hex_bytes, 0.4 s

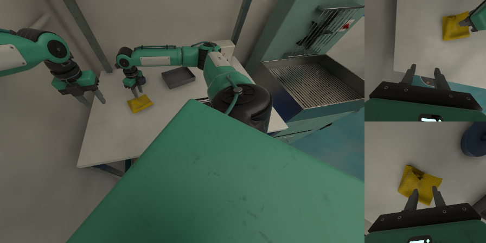R -258 520 525, -3 100 -4, 36 5 93, 37. L -347 369 324, 0 100 0, 97 0 24, 50. Camera 585, 0 85 53, 100 0 0

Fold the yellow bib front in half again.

7E884281082A808B44C508008008008008008008C8
